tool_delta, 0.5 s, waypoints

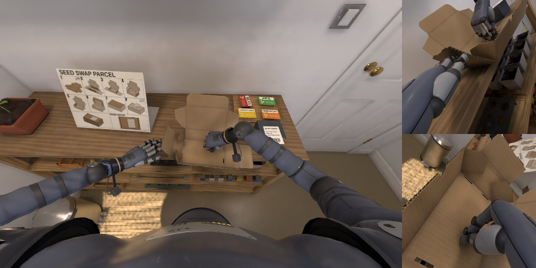R 55 630 332, 0 99 12, -99 -1 12, 0, tips 14 53 121, 20 41 121, 7 53 124, -13 51 122, -28 53 110. L -231 626 272, 32 91 28, -71 42 -57, 30, tips 55 -104 74, 27 -145 95, 4 -153 102, -18 -145 97, -40 -123 85. Base. Head 0 56. Camera 1465, 0 83 56, 100 0 0

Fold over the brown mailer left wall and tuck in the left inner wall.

R505497511501502500500t507529481i499489494m499486495r500500500l500500500 L496487495497504508499t500500500i501502502m500500500r500501501l500500500 B500500500 E503499
